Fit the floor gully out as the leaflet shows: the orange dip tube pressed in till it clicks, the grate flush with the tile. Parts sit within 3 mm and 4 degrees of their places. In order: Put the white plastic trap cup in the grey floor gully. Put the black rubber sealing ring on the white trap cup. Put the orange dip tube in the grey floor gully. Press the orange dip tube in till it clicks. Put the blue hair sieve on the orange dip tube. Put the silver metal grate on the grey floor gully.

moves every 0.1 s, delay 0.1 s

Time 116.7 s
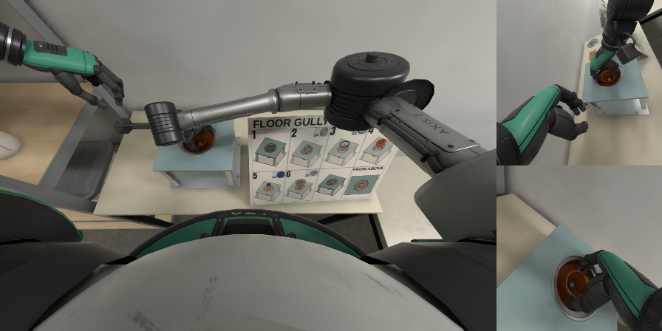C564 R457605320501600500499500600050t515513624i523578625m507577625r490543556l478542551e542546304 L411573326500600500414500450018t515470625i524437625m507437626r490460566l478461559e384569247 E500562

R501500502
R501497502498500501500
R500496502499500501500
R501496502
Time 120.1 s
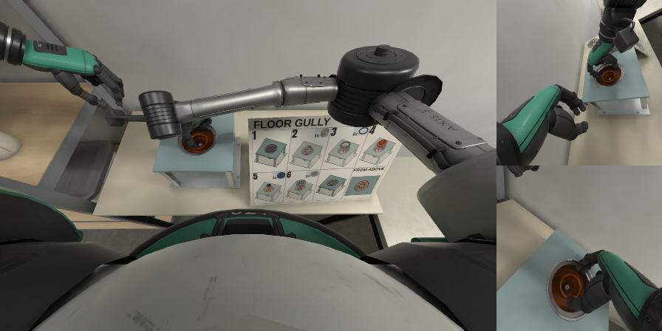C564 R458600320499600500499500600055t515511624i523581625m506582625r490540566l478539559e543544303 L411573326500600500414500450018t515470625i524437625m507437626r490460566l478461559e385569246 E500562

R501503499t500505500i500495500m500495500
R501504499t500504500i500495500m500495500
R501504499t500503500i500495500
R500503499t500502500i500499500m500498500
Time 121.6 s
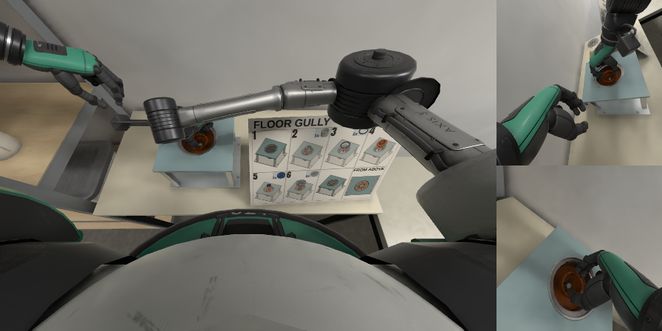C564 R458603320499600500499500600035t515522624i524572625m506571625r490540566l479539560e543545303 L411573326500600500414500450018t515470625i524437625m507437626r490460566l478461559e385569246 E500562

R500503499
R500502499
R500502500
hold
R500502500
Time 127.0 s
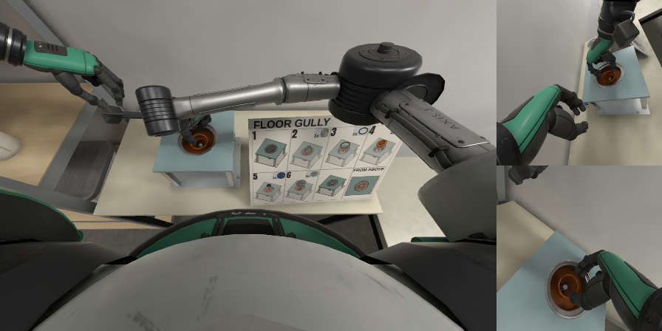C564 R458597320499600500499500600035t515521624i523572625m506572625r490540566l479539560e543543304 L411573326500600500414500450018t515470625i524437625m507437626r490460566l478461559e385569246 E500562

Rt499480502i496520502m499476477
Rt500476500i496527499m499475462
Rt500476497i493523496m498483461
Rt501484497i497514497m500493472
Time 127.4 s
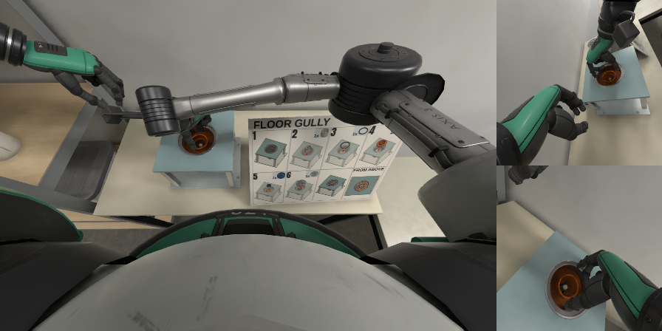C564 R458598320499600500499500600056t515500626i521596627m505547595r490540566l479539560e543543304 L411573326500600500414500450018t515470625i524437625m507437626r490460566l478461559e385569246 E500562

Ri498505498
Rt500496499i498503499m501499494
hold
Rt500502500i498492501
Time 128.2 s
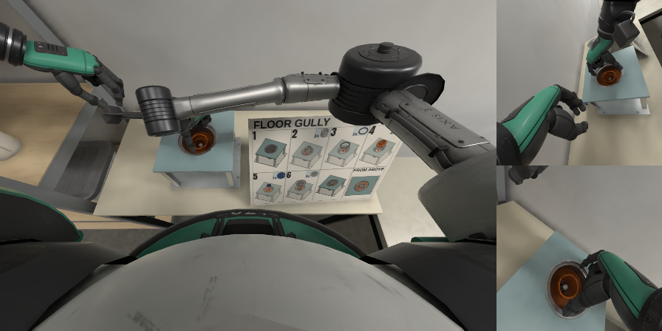C564 R458598320499600499499501600054t515498626i515592625m506543575r490540566l479539560e543543303 L411573326500600500414500450018t515470625i524437625m507437626r490460566l478461559e385569246 E500562

Rt500507499i500495500
R500501500499500500500t499500500
R500501500t500505500i500495500m500500499r500500499l500500499
Rt500502500i500498500r500499500l500499500
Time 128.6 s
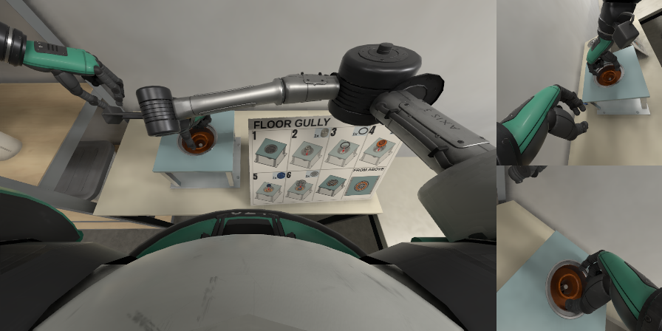C564 R458598320500600499499501600043t515505625i515584625m506543575r490540566l479539560e543544303 L411573326500600500414500450018t515470625i524437625m507437626r490460566l478461559e385569246 E500562

R501501500t500504500r500499500
Rt500504500r500500501
Rt500503500i500496500r500501500
R500501500499500500500t500501500i499500500l500501500
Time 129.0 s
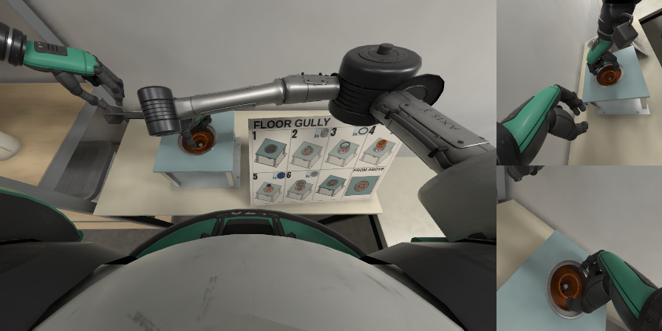C564 R458598320500600499499501600038t515510625i515582625m506543574r490540566l478538560e544544303 L411573326500600500414500450018t515470625i524437625m507437626r490460566l478461559e385569246 E500562

Rt500501500i500499500
Ri500502500
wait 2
R500501500i500501500
R500503500
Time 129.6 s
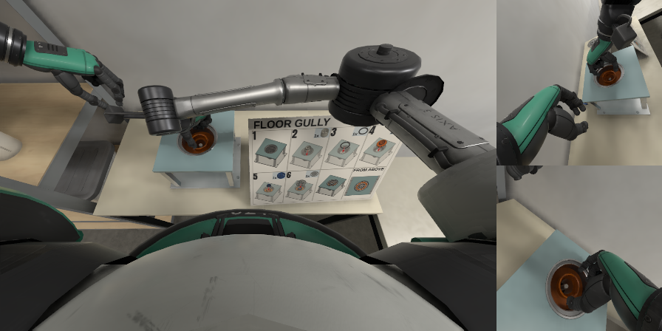C564 R458599320500600498499502600036t515511625i515582625m506543574r490541566l478539560e544544303 L411573326500600500414500450018t515470625i524437625m507437626r490460566l478461559e385569246 E500562

R500505499
R500506499
R500507500
R500507500
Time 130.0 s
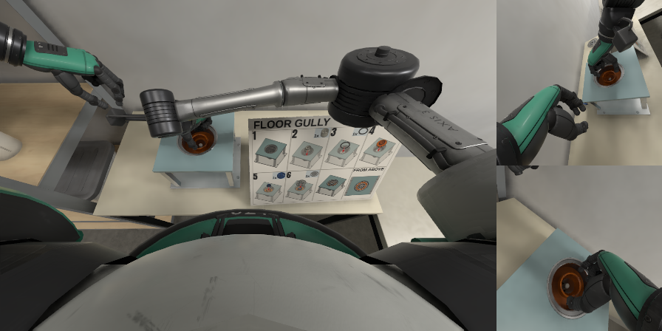C564 R458600319500600498499502600036t515511625i515582625m506543574r490541566l478539560e544545303 L411573326500600500414500450018t515470625i524437625m507437626r490460566l478461559e385569246 E500562

R500506500
R500505499
R500504500
hold
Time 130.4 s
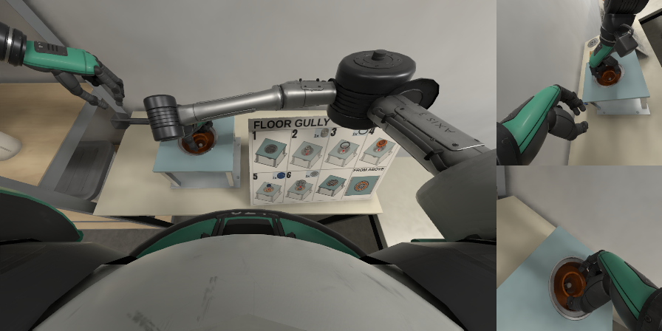C564 R458603320500600498499502600036t515511625i515582625m506543574r490541566l478539560e543546303 L411573326500600500414500450018t515470625i524437625m507437626r490460566l478461559e385569246 E500562

R500501500
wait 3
Rt500502500i500497500
R500502500t500507500i500493500m500500499r500500498l501500498
R500503500t500502500i500498500m500500501r500499500l501500500
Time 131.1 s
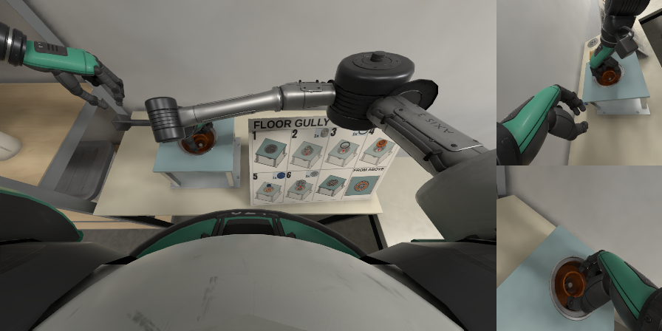C564 R458604320500600498499502600036t515511625i515582625m506543574r490541566l478539560e543546303 L411573326500600500414500450018t515470625i524437625m507437626r490460566l478461559e385569246 E500562

R501504500i500501500m500500501
R501503500t500497500i500503500r500500501
R501504500t500498500i500503500
R500504500
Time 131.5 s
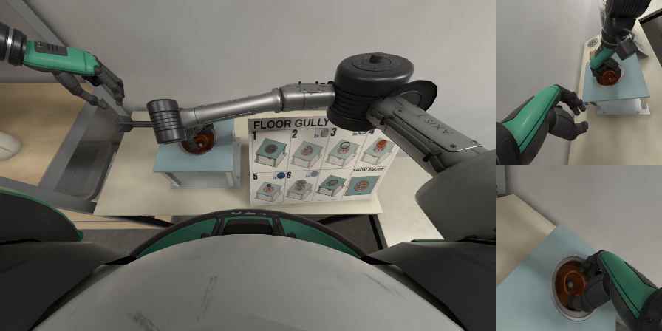C564 R458605320500600498499502600033t515514625i515580625m506543574r490540566l479539559e543546303 L411573326500600500414500450018t515470625i524437625m507437626r490460566l478461559e385569246 E500562

R500504499
R500503500i500499500
R500502500
R500502500
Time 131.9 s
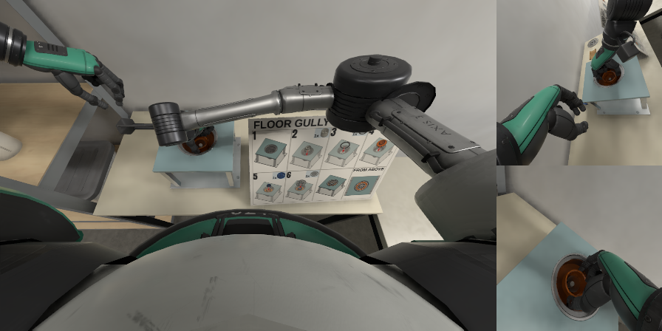C564 R458607319500600498499502600035t515512625i515582625m506543574r490540566l479539560e543547303 L411573326500600500414500450018t515470625i524437625m507437626r490460566l478461559e385569246 E500562

Rt500501500
hold
Rt500506500i500494500m500500499r500500499l500500499
Rt501509499i501491499m500500497r500500497l500500497
Rt500508499
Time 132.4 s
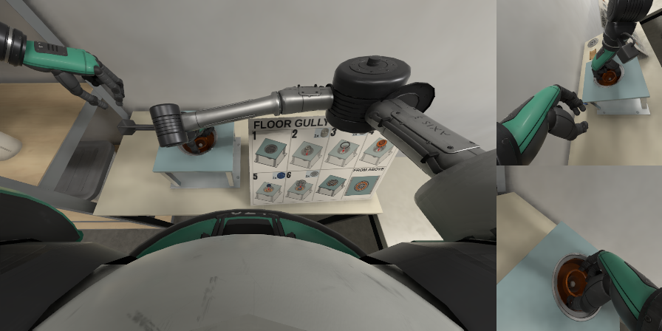C564 R458607319500600498499502600034t515513625i515581625m506543574r490540566l479539559e543547302 L411573326500600500414500450018t515470625i524437625m507437626r490460566l478461559e385569246 E500562

Ri501493499m500500497r500500497
Rt500506500i500494500m500500497r500500497l501500498
Rm500500497l500501498
Rm500500497r500501497l500500498
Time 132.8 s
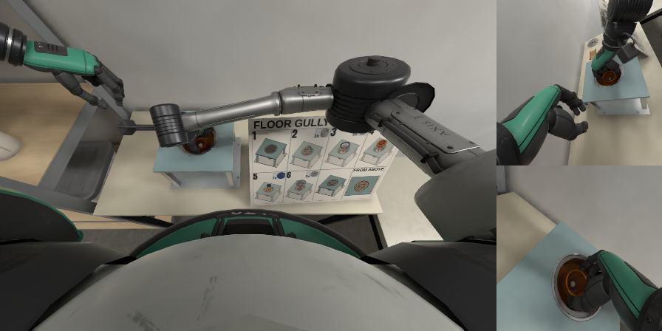C564 R458607319500600498499502600033t515513624i515581625m506543570r490540562l479540556e543547302 L411573326500600500414500450018t515470625i524437625m507437626r490460566l478461559e385569246 E500562

Rm500500497l500501498
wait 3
R500499500
hold
R501498500
R500498500
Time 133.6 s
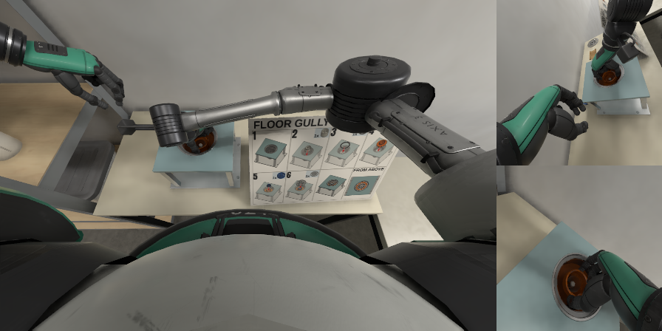C564 R458607319500600498499502600033t515513625i515581626m506543566r490541559l479541554e543547302 L411573326500600500414500450018t515470625i524437625m507437626r490460566l478461559e385569246 E500562

R500497500
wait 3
R500497500
hold
R500496500
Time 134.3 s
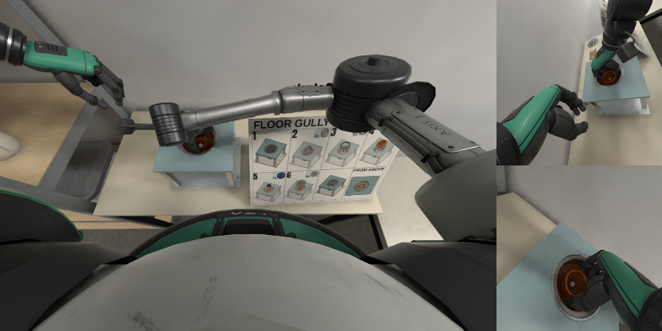C564 R458607320500600498499502600034t515513625i515580626m506543566r490541559l479541554e543547302 L411573326500600500414500450018t515470625i524437625m507437626r490460566l478461559e385569246 E500562

hold
R500496500
hold
hold
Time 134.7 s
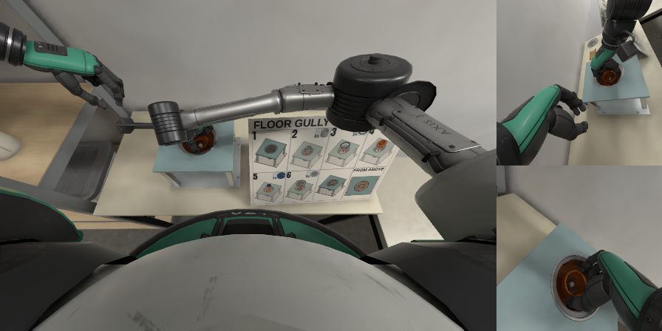C564 R458606320500600498499502600033t515513625i515580626m506543566r490541559l479541554e543547303 L411573326500600500414500450018t515470625i524437625m507437626r490460566l478461559e385569246 E500562

hold
hold
R500497500t500503500i501497500
R500494500t500499500i500501500
R501490499501500500500
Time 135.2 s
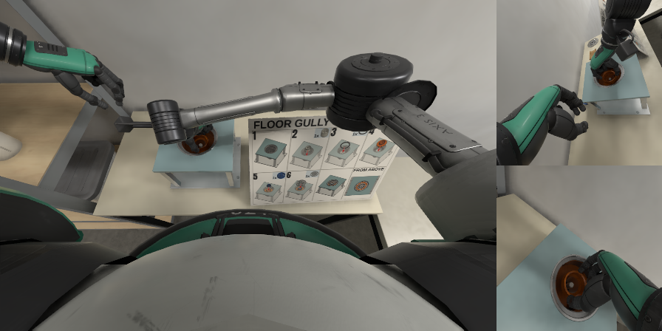C564 R458605320499600498499502600033t515514625i515580626m506543566r490541559l479541554e543546303 L411573326500600500414500450018t515470625i524437625m507437626r490460566l478461559e385569246 E500562

R501489499t500497500i500503500m500500501r500500501l500500501
R500488499m500500504r500500502l500499502
R500489499m500500506r500499504l500498503e500499501
R500489499501500500500m500500505r500499504l501498503
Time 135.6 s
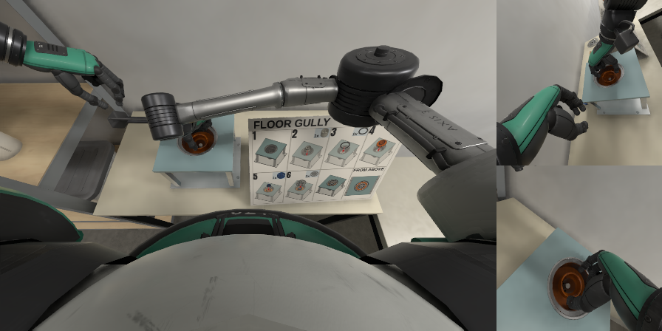C564 R458601320499600499499501600036t515511625i515582626m506543569r490541561l478540555e543544303 L411573326500600500414500450018t515470625i524437625m507437626r490460566l478461559e385569246 E500562

R500490499m500500504r500500504l501499503
R500491500r500500502
R500494499r500500502
Rl500500501
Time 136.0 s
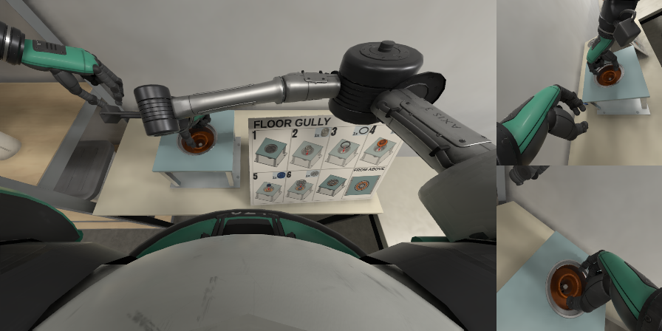C564 R458597319499600500499500600036t515511625i515582626m506543574r491540565l479539558e543543304 L411573326500600500414500450018t515470625i524437625m507437626r490460566l478461559e384569246 E500562

hold
hold
R503491505 L504501505500502500500t500502500i500498500m500497500
R507483510500501500500 L507503510500504500500t500508500i500492500m500492500
R513478519500504500500 L512505517500506500500t500513500i500487500m500487500
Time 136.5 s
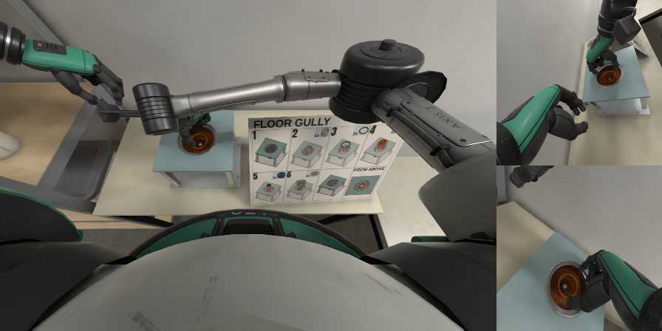C564 R458595320499600500499500600036t515511625i515582626m506543574r491540566l479539559e544542304 L412573326500600500413500450019t515470625i524436625m507436626r490460566l478461559e385569247 E500562

R519481527500507500500 L515507521500507500500t500516500i500484500m500484500
R524485535500510500500 L517507524500508500500
R527490538500512500500 L516507523500509500500
R529493540500513500500e515498500 L516506522501509500500
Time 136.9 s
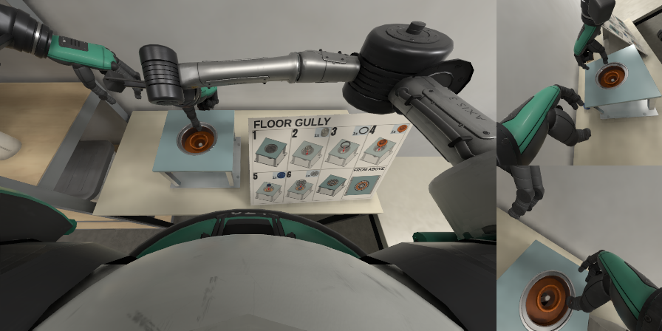C564 R465588330499600500507500600036t515511625i515582626m506543574r491540566l479539559e549538305 L417576334500600500409499459051t514486625i524420625m507420626r490460566l478461559e387568255 E500562

R530493541500513500500e514499500 L516506522501508500500
R531494539500513500500 L516506523501508500500
R533495536500513500500 L516508524500509500500
R536495527501514500500 L516507524500509500500
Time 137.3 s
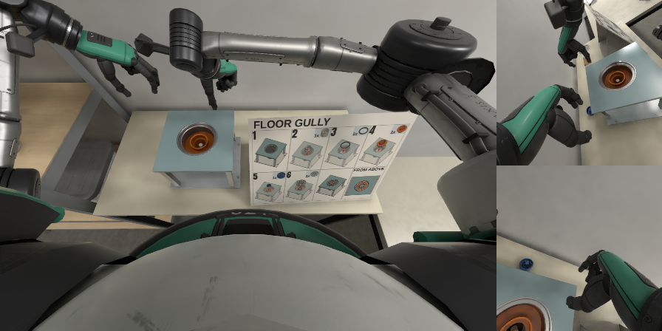C564 R476585346499600499525501597036t515511625i515582626m506543574r491540566l479539559e555537305 L423579343500600500405499470055t514488625i524419625m507418626r490460566l478461559e391567265 E500562

R541497519501515500500 L516507523501508500500
R545499510500516499500 L516507522501508500500
R548499505500517499500 L515508521501508500500
R549499504500517500500e529491495 L515510519501507500500
